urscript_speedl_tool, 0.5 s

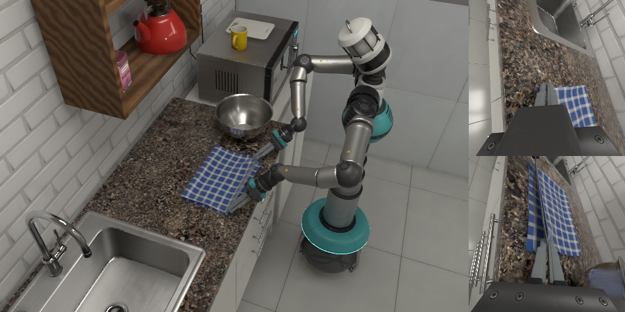R 96 1300 1328, -79 49 -38, -62 -65 44, 3. L -8 1293 1041, -76 60 -27, -65 -66 37, 2. Camera 2241, 0 70 72, 100 0 0

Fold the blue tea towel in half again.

speedl(in_tool([0.003, 0.002, -0.001, 0.00, -0.01, -0.01]), a=5) # right
rq_move(192) # right
speedl(in_tool([0.003, 0.002, -0.002, 0.01, 0.01, -0.01]), a=5) # left
rq_move(203) # left
